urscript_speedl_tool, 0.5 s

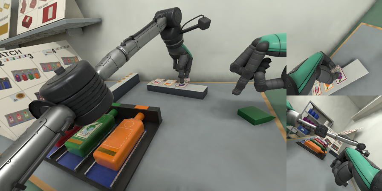R 166 138 242, -52 82 26, -73 -58 36, 0, tips 21 44 80, 18 47 124, 6 44 75, -10 40 67, -22 39 60. L 123 200 494, -15 97 -18, -61 -24 -76, 2, tips 15 -34 124, 16 -59 125, 6 -43 74, -10 -40 66, -21 -39 59. Base. Head 29 7. Camera 253, -8 44 90, 98 18 0

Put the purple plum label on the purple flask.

speedl(in_tool([0.000, 0.000, 0.000, 0.00, 0.00, 0.00]), a=5) # right
rq_move(255) # right
set_thumb([0.000, 0.000, 0.000]) # right
set_index([0.000, 0.000, 0.000]) # right
set_middle([0.000, 0.000, 0.000]) # right
set_ring([0.000, 0.000, 0.000]) # right
set_little([0.000, 0.000, 0.000]) # right
speedl(in_tool([0.000, -0.005, 0.000, 0.00, 0.00, 0.00]), a=5) # left
rq_move(255) # left
set_thumb([0.000, -0.016, 0.000]) # left
set_index([0.003, 0.018, 0.000]) # left
set_middle([0.000, 0.000, 0.000]) # left
set_ring([0.000, 0.000, 0.000]) # left
set_little([0.000, 0.000, 0.000]) # left
set_base([0.000, 0.000, 0.000])
set_head([0.00, 0.00])
